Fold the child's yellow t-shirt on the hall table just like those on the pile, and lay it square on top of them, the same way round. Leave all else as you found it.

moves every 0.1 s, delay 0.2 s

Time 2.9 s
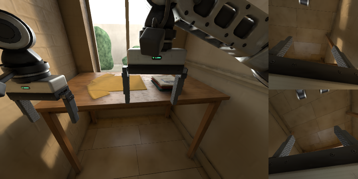C527 R509537307500600500400500504110e575512299 L441552306500600500400500504110e387494258 E502527

hold
R506501499e507498497
R516503498e518496492
R525506497e529494486
R531509497e534492481
R535509496e537492476
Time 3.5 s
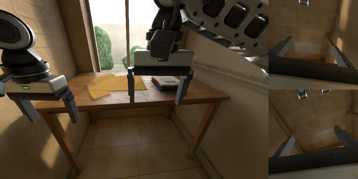C527 R514538306500600500400500504110e578511297 L441552306500600500400500504110e387494258 E502527

R538509495e538494473
R540509495e538501473
R542509495e536509475
R543510496e533515476
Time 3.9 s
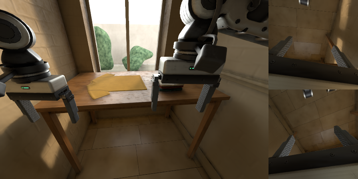C527 R529542304500600500400500504110e594508288 L441552306500600500400500504110e387494258 E502527

R542510497
R539510497
R536509497
R531508497
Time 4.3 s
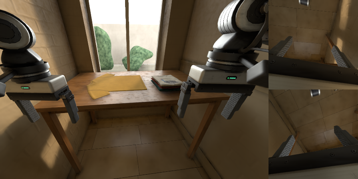C527 R547546303499600500400499504110e608514277 L441552306500600500400500504110e387494258 E502527

R527506498
R518503499
R508501499
R501500500
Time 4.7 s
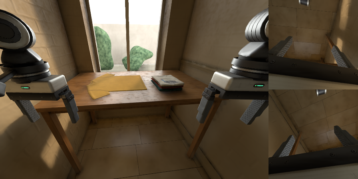C527 R560549302500600500400500504110e617520268 L441552306500600500400500504110e387494258 E502527

hold
hold
hold
hold
R500497500e500495499 L500497500
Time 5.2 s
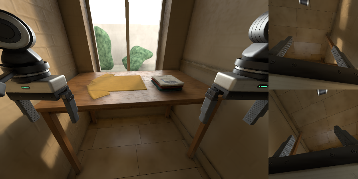C527 R561549301500600500400500504110e618521266 L441552306500600500400500504110e387494258 E502527

R500493500e500490498 L500493500e500493500
R500488500e500487499 L500488500e500488500
R500484500e500484500 L500484500e500483500
R500479500e500480500 L500479500e500479500
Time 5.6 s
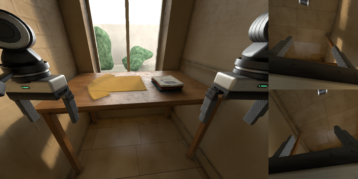C527 R561549301500600500400500504110e618521266 L441552306500600500400500504110e387494258 E502527

R500475500e500477500 L500475500e500478499
R500473500e499477500 L500473500e501478499
R500478500e500479500 L500478500e500479500
R500479500e500479500 L500479500e500479500
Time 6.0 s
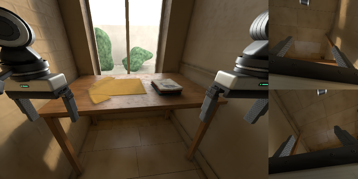C527 R561548301500600500400500504110e618521266 L441551306500600500400500504110e387494258 E502527

R500479500e500479500 L500479500e500479500
R500480500e500480500 L500480500e500479500
R500480500e500480500 L500480500e500479500
R500479500e500479500 L500479500e500479500
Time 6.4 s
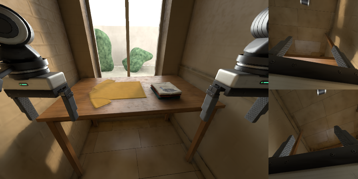C527 R561548301500600500400500504110e618521266 L441550306500600500400500504110e387494258 E502527

R500479500e500479500 L500479500e500479500
R500480500e500480500 L500480500e500479500
R500480500e500479500 L500480500e500479500
R500478500e500478500 L500478500e500479500
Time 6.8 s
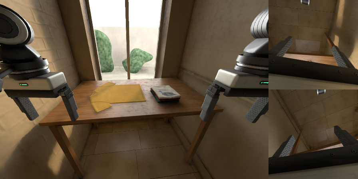C527 R561548301500600500400500504110e618521266 L441550306500600500400500504110e387494258 E502527

R500479500e500479500 L500479500e500479500
R500479500e500479500 L500479500e500479500
R500479500e500479500 L500479500e500479500
R500480500e500480499 L500480500e500480500
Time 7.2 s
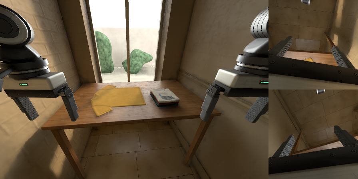C527 R561548301500600500400500504110e618521266 L441550306500600500400500504110e387494258 E502527

R500481500e500481500 L500481500e500481500
R500481500e500481500 L500481500e500481500
R500481500e500481500 L500481500e500480500
R500481500e500480500 L500481500e500480500
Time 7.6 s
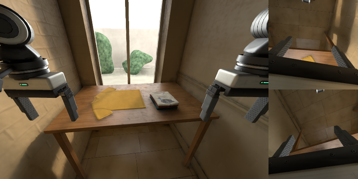C527 R561548301500600500400500504110e618521266 L441550306500600500400500504110e387494258 E502527

R500481500e500480500 L500480500e500480500
R500480500e500480500 L500480500e500480500
R500481500e500481500 L500481500e499480501
R500484500e501481499 L500484500e499480501
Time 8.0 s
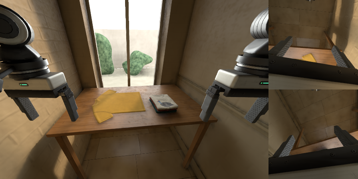C527 R561548301500600500400500504110e618521266 L441550306500600500400500504110e387494258 E502527

R500488500e501484498 L500489500e499484501
R500493500 L500494500e499491501
hold
hold
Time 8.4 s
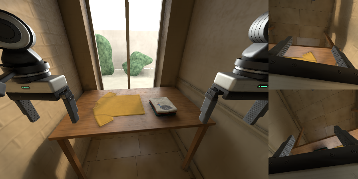C527 R561550301500600500400500504110e618521266 L441552306500600500400500504110e387494258 E502527

L500499500
hold
hold
B502500500
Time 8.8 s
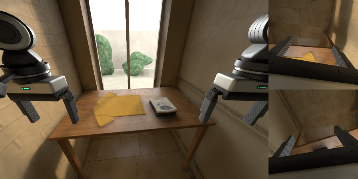C527 R561550301500600500400500504110e618520266 L441552306500600500400500504110e387494259 E502527

B509500502
B521500504
B534500507
B546500509
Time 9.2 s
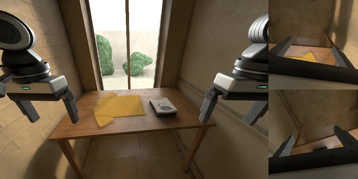C527 R561550302500600500400500504110e618520265 L441552306500600500400500504110e387494258 E502527

B554501511
B560501512
B564501513
B566501513
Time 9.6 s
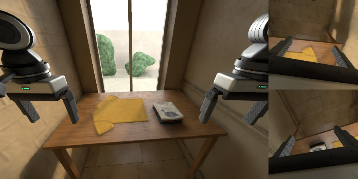C527 R561550301500600500400500504110e618520262 L441552306500600500400500504110e387494256 E502527

B564501513
B560500513
B553500511
B545500509
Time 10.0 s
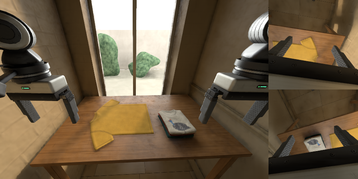C527 R561550301500600500400500504110e618520262 L441552306500600500400500504110e387494255 E502527

B534501507
B522501505
B509500502
hold
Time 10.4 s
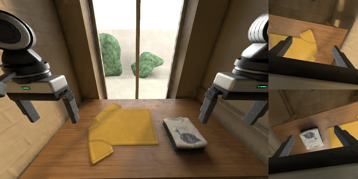C527 R561550301500600500400500504110e618520264 L441552306500600500400500504110e387494257 E502527

hold
hold
hold
hold
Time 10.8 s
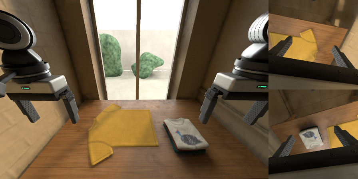C527 R561550301500600500400500504110e618520266 L441552306500600500400500504110e387494259 E502527

hold
E499501
E494516
E484541
E474565
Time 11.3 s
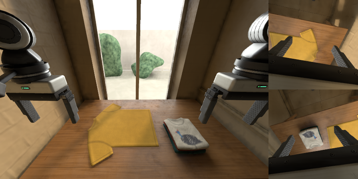C527 R560550302500600500400500504110e618520266 L441552306500600500400500504110e387494258 E502527

E471573
E477557
hold
hold
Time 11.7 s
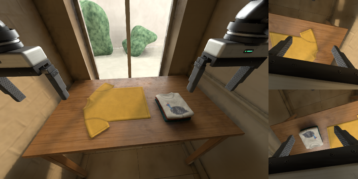C542 R553545309500600500400500494110e614516279 L434548301500600500400500494110e385489249 E496541

hold
hold
hold
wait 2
E503512
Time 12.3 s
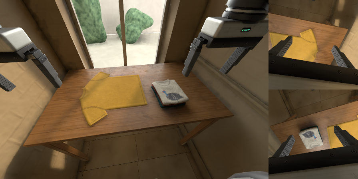C546 R551544311500600500400500491110e612515284 L432547300500600500400500491110e385488246 E494546

E509537
E517566
E521583
E520578
E513553
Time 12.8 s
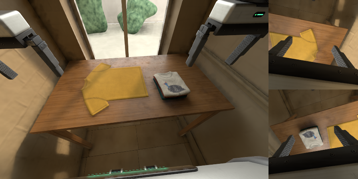C553 R553542311500600500400500494110e614513281 L434545303500600500400500494110e385486250 E496553

hold
hold
hold
hold
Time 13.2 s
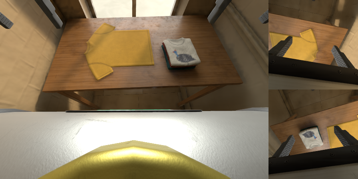C568 R558539310500600500400500500110e617510277 L439542311500600500400500500110e386483261 E500568

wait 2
L500501500
R500504500e500504500 L500504500e500504500
R500512500e500512500 L500511500e500512500
R500520500e500519500 L500519500e500519500
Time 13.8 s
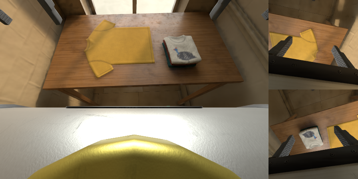C569 R558539311500600500400500501110e617509277 L439542311500600500400500500110e386483261 E500569

R500525500e501523500 L500525500e500522501
R500526500e501523500 L500526500e499522501
R500523500e501521500 L500523500e500521500
R500521500e500521500 L500521500e500521500
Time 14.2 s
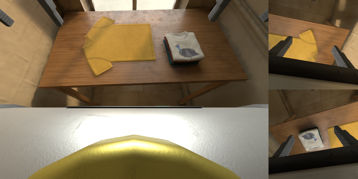C569 R558540310500600500400500500110e617509277 L439543311500600500400500500110e386482262 E500569

R500520500e500521500 L500521500e500521500
R500520500e500520500 L500520500e500521500
R500520500e500520500 L500520500e500521500
R500518500e500520500 L500518500e500520499
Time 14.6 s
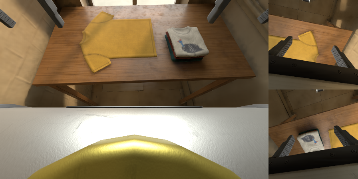C569 R558541311500600500400500501110e617509277 L439543311500600500400500500110e386482262 E500569

R500513500e499517501 L500513500e501518498
hold
hold
hold
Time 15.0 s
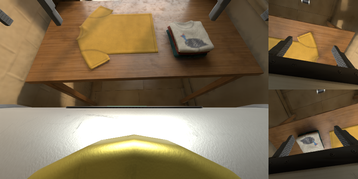C569 R558539310500600500400500501110e617509277 L439541311500600500400500500110e386482261 E500569

hold
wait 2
L499500500
L496500501
L493500502501499499500
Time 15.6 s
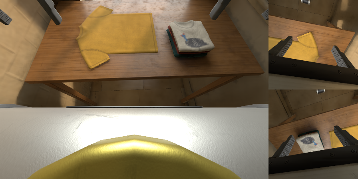C569 R558539311500600500400500500110e617509277 L439541311500600500400500500110e386483261 E500569

L489500502502499499500e495503491
L486499502502499499500e494503488
L483499502502498499500e493505486
L480501502502498498500e491508485
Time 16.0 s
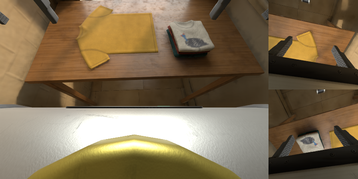C569 R558539310500600500400500500110e617509277 L436541311501600501400501500110e385484259 E500569

L478502501502499497500e489510483
R500500500 L477503501503499497500e488513482
L476505501503499497500e488515482
L476507500503500496500e488518482
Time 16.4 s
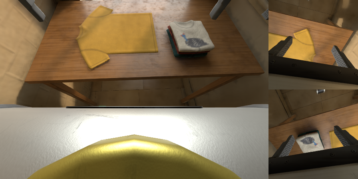C569 R558539311500600500400500500110e617509277 L428541312504600504400504497110e381487253 E500569

L477509499503501495500e488521482
L478512499503503494500e488525483
L481515500502504494500e489527488
L485518501502505494500e490527491
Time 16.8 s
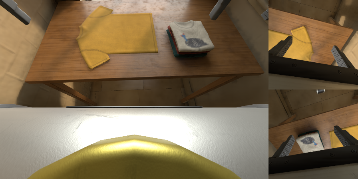C569 R558539311500600500400500500110e617510277 L418544312511599509401511498110e375496245 E500569

L491521501502507494500
L496523502503509494500e491533498
L501524504503511494500e493533503
L506525506503513494500e495532508
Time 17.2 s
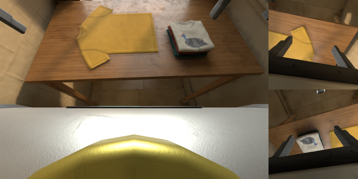C569 R558539311500600500400500500110e617509277 L411552313521597511402521506110e371508241 E500569

L512525507502515495500e496532513
L517524509503517496500e498530518
Re500500499 L521523509503519496500e500527521
L524521510504521497500e502524525
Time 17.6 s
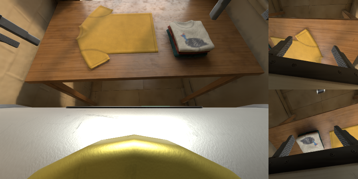C569 R558539311500600500400500501110e617509277 L414562315532594510408529526110e368522244 E500569

L527518511505522499500e504518528
L528518510504522501500e506514531
L527514510504522503500e506508530
L526512509505522504500e508504530
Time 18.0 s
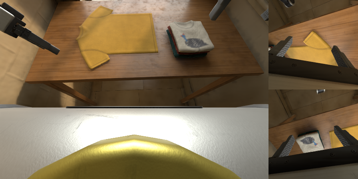C569 R558539311500600500400500500110e617510277 L424572319538592504421530554110e369533254 E500569

L524511508505522505500e509500529
L522510507504522506500e510496529
L519508507504521507500e510493527
L516506506505520508500e510490524
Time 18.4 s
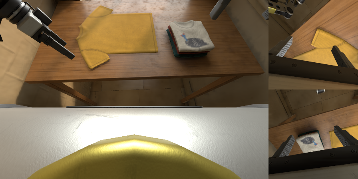C569 R558539311500600500400500500110e617509277 L435577323533594498442522578110e373534267 E500569

L512505506505519508500e511488523
L509504506504517508500e511486521
L506503506503515509500e511488519
Re501497499 L503502506503513509500e510487515
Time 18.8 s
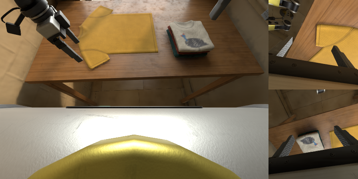C569 R558539311500600500400500501110e617509277 L442580326522598496467511594110e378530278 E500569

L501502505503512508500e509486512
L500501505503510507500e508488510
L500500504502508506500e505491507
L499500503502506505500e504491505
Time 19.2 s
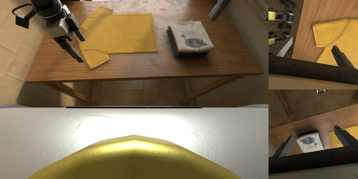C569 R558539311500600500400500501110e617509277 L444581328508600498486504599110e382524285 E500569

L499501502501504504500
L500500501500503502500
L500499501
hold
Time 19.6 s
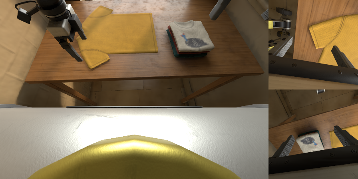C569 R558539310500600500400500501110e617509277 L443581330500600500495500600110e384521288 E500569

hold
R498503503500503500500
R495506507500506500500
R493508509500508500500
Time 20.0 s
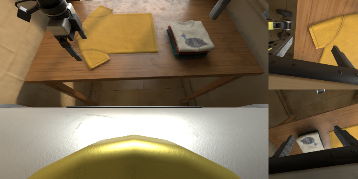C569 R558539311500600500400500501110e617509277 L443581330500600500497500600110e385521288 E500569

R493509509500510500497
R493510509500511500507
R492511511500511500500
R491511512500512500500
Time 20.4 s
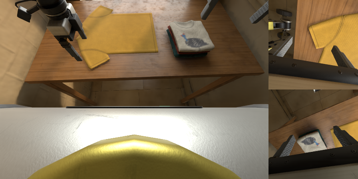C569 R555542314500600500401500514107e615509280 L443581330500600500496500600110e385521288 E500569

R490512512500513500496
R489513512501513500500
R489514513501514500495
R489514514500514500500
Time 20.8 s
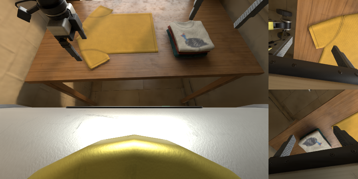C569 R551547319500600500405500532103e612510284 L443581330500600500496500600110e385521288 E500569

R488515514500515500500
R488515515500515500500
R488515515500515501496
R489515515500516500500
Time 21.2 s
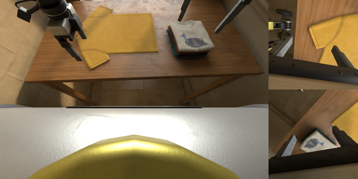C569 R546554325500600500414501552101e608511289 L443581330500600500496500600110e385521288 E500569

R488516514501516500500e489500511
R488515515501516500500e489499510
R489514515500516500496
R488515515500516500500
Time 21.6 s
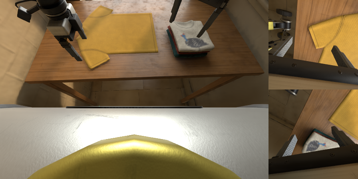C569 R541561332500600500429500570097e604512295 L443581330500600500496500600110e385521288 E500569

R488515515501515500500
R488515515501515500500
R489514516500515500497
R489514515500514501507
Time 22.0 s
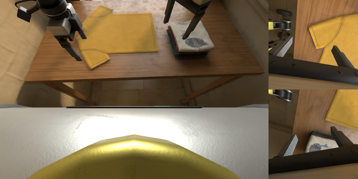C569 R536567338501600500447500585093e598513300 L443581330500600500496500600110e385521288 E500569

R490514514500514501500
R490514513501514500500
R490512512501513500496
R489512511500512500500
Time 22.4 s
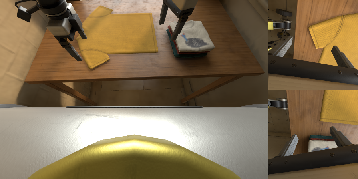C569 R532573345500600499467501594090e592515304 L443581330500600500496500600110e385521288 E500569

R490512511500512500496
R492511510500511500500
R493509509500509500500
R494508508501508500500
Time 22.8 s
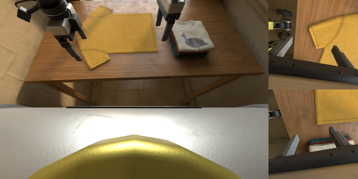C569 R527578349500600500484500599085e587518308 L443581330500600500496500600110e385521288 E500569

R495507508501508500500
R497504505
hold
hold
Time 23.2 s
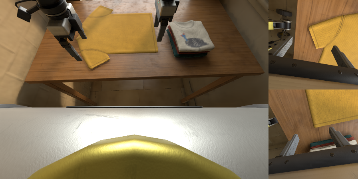C569 R525581353500600500496500600085e583519310 L443581330500600500496500600110e385521288 E500569

R500500499
R500501500500500500495 L500501500500500500494
R500505500 L500506500
R500511500500500500493 L500512500500500500492
